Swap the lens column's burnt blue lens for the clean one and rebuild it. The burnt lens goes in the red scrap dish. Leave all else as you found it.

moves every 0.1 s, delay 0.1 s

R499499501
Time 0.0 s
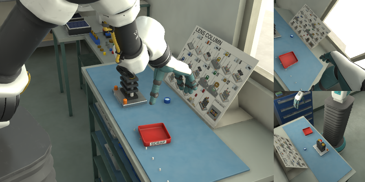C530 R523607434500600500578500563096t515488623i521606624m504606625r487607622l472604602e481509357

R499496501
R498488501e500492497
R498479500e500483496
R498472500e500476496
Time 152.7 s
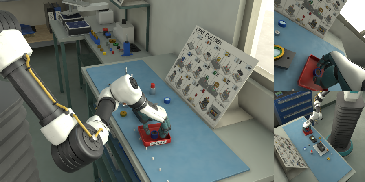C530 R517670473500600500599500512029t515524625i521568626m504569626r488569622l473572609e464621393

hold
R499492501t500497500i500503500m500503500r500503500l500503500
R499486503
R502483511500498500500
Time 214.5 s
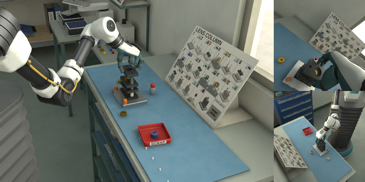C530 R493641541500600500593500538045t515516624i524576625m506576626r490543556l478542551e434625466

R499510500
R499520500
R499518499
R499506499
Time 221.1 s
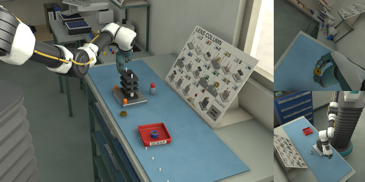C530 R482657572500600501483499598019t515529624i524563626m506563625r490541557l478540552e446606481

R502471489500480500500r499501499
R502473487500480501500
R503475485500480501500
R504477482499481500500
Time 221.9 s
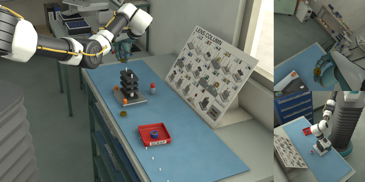C530 R486639561500600501434499575019t515529624i525563626m506563625r490542556l478542551e457598481

R506492474499481500500
R506496475499481500500
R505501479500484501500
R502505487500491500500
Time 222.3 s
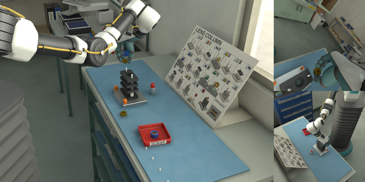C530 R489636551500600501416500555019t515529624i525563626m506563625r490542556l478542551e462595479

R499506494499496500500
R498503498499499500500
hold
hold
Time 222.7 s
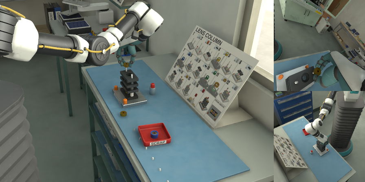C530 R490638548500600500412500547019t515529624i525563626m506563625r490542556l478542551e463594479

hold
hold
R498499498
R498501499
R498502499
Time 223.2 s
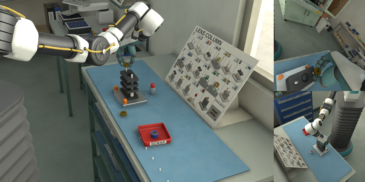C530 R490639548500600500412500548019t515529624i525563626m506563625r490542556l478542551e463594479

R498503499
R498503499
hold
hold
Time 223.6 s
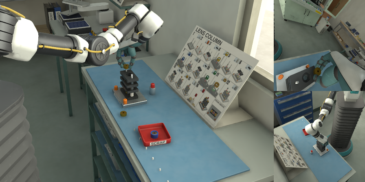C530 R490641548499600500412500548019t515529624i525563626m506563625r490542556l478542551e462594479

hold
R498501499t500512497i498492498m501496499r500501500
R498505499
R498505499
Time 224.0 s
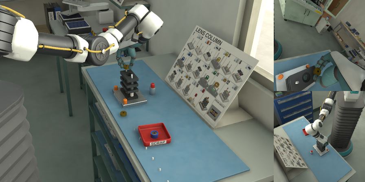C530 R489642548499600500412500547019t515529624i524563626m506563625r490542556l478542551e462594479

R499503499500502500500
R499501499500512499500
R499500499500523499500
R499499499501529500500
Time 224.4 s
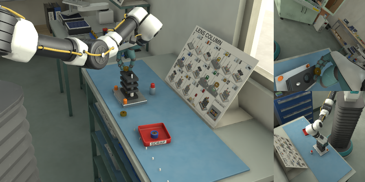C530 R489643548500600500417500556020t515529624i524563626m507563625r490543556l478542551e462597478

R499499499501533500500
R499499499500542500500
R499499499500552500500
R499499499500558500500
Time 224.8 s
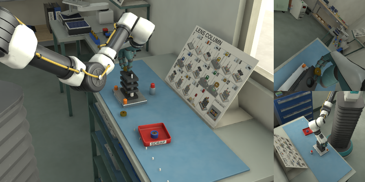C530 R489643548500600500455500589019t514529624i524563626m507563625r490543556l478542551e460612466

R499499500500560500500
R499499500500560499500
R499499500500561499500
R499499499500561499500t503512497
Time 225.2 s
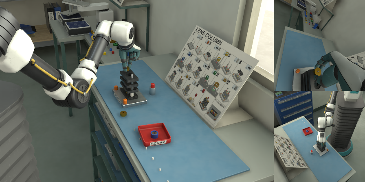C530 R489643548499600500533500594020t514528624i524563626m507563625r490543556l478542551e448623461

R499499499500561499500
R499499499499561499500
R499499500499561499500
R499499500499561499500
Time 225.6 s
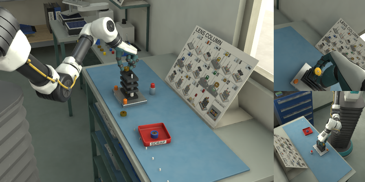C530 R489643548499600500592501539020t515528624i524562626m507563625r490543556l478542551e433623470

R499498500500559499500
R499498499500554499500
R499498500499548499500
R499498500499537499500
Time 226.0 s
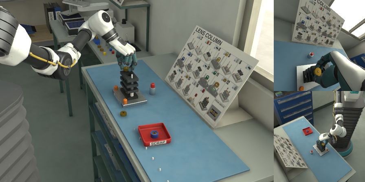C530 R489643548500600500593500464020t514528624i524562626m507563625r490543556l478542551e431610484

R499498499500524500500t504512497
R499498499500510500500t502506499i499497499m500498499
R498498499500499500500t500499500i500501500m500500499
R498498499500485500500t500498500i500502500m500502500
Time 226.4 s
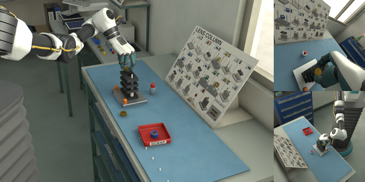C530 R490643548500600499580500440020t514528625i524563626m507564625r490543556l478542551e434598491

R498499499500471500500t500496500i500504500m500504500
R499498499500459500500t501493500i500509500m500507500r500499502l500499501
R499498499500449500500t501496500i500507500m500507500r500497504l500499503
R499498498500444500500m500503500r500498506
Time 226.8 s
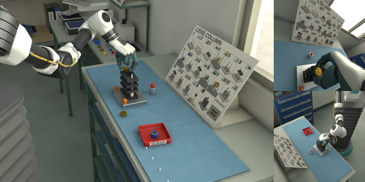C530 R489643549500600500598500479032t514523625i524569626m507570625r490542557l478541552e431609484

R499499498500440500500r500499504l501499505
R499498499501439499500i500499500
R499498499501438500500t501501500r500500502l500500503
R499498500501438500500r500500502l500500502
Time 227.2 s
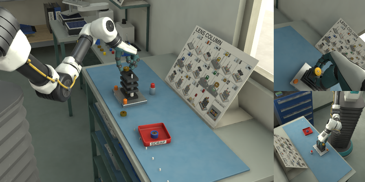C530 R489643548500600500582500557034t514522624i524571626m507571625r490540562l478540557e433623470

R499498500501439500500r500500502
R499498500500440500500r500500502
R499498499500439501500r500500502l501500501
R499497499500439501500t500505500i500493500m500495500l501499501
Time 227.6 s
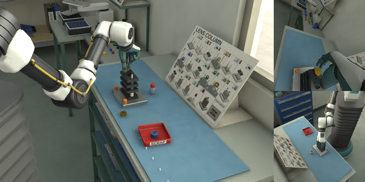C530 R489644548501600500513500599033t515523625i524571626m507571625r490540565l478540558e447624461

R499497499500440502500
R499497500500444502500t500505500i500493500m500495500
R499497500500452502500t500505500i500495500m500495500
R499496499501460501500t499500500i500498499m500495500
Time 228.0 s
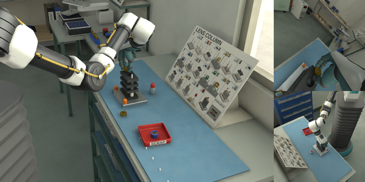C530 R490644549500600500438500579023t516527625i524564626m507566625r490540566l479539559e460611467

R498497498500467500500m500495500
R498497498500476500500t500503499i499495499m499499500
R498497498500486500500t500508498i499492498m499498498r500500499
R499497497500497500500t501512497i499491498m499496497r500500497l500500498
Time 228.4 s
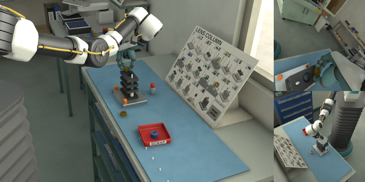C530 R489643549500600500412500548021t515527625i524564626m506563626r490540566l479539559e462596479

R499497498500508500500l501500497
R499498498500520500500t500509498m500497499r500500497
R499497498500528500500t501510498r500500497l501501497
R499497498500535500500t502511498i498491498m500496499
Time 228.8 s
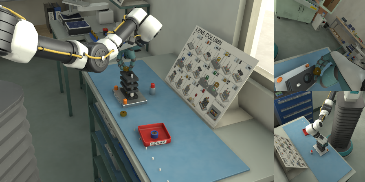C530 R489643549500600500420499560020t514528624i525563626m506563625r490540563l479539557e462599476

R499498499500545500500t503512497m500494498r500500497l500500498
R498498499500554499500r500501497l500500498
R498498499500559499500i498490497l500500498
R498498499500560500500m500495498r500501498l500501498
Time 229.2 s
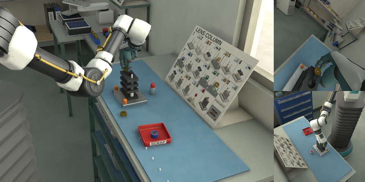C530 R490643548500600500471500596019t514529624i525563626m506563625r490540559l479540554e459615463

R498498499501562500500
R498498500500561499500t504512497r500501498l500501499
R498498500500561499500
R498498500500561499500
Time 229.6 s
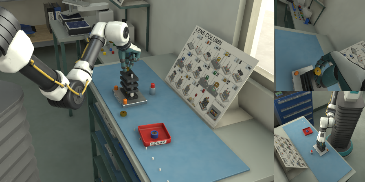C530 R490643548499600500551500586019t514528624i525563626m506562625r490541557l478541552e444625462

R498498500500561499500r499501499l500501499
R498498500499561499500
R498498501499561499500
R498497501499560499500
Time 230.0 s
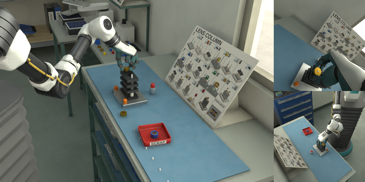C530 R490644548500600500598500519019t514528624i525562626m506562625r490542556l478542551e431621473

R498497501499552499500
R498497501500544500500
R499497501500539500500
R499497500500527500500
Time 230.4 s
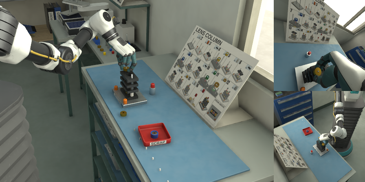C530 R489644548500600500591500459019t513528624i525562626m506562625r490542556l478542551e432606486

hold
R498497500500503500500t506513497i498491497m500496499r500501500
hold
hold
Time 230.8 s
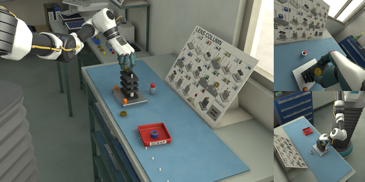C530 R489644548500600500579499438019t514528624i525562626m506562625r490543556l478542551e434597491

R499497501500496500500t503508498i499494498m500498499
R499497501500490500500t500501500i500499500m500500499
R499497501501478500500t499498500i500502500m500502500
R498498500500466500500t500496500i500504500m500504500
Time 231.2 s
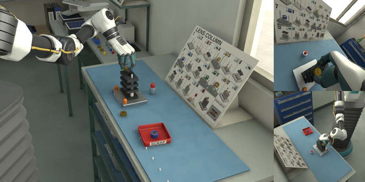C530 R490643548500600499584499445021t514527625i525562626m506563625r490543556l478542551e434599490

R498498499500455500500t500493499i500511499m500507500r500499501l500499501
R498498499500446500500t501494500i500508500m500508500r500500503
R499498498500442500500t501498500i499505500m500505500r500499504l501498505
R499498499500439500500t501501500m500501500l501499503
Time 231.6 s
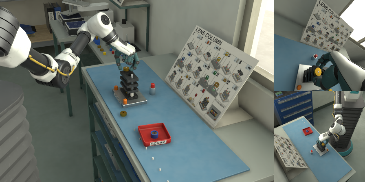C530 R489643548500600500600500506036t514521624i525572626m506571625r490542558l478541552e430615479

R499498499501439500500i499499500r500497504l501499503
R499498500501439500500r500498504l501499504
R499499500501438500500
R499498500500439500500r500500502l500500503
